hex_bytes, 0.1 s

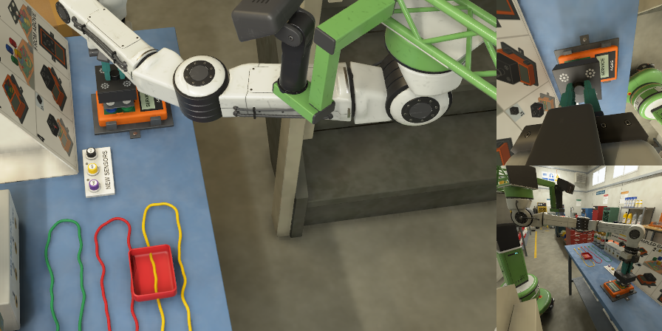R -244 1284 1276, 0 100 0, 98 0 18, 20. Base. Camera 1417, 3 78 62, 100 -4 0

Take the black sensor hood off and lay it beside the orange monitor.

7B6831803800800800FFF800800800
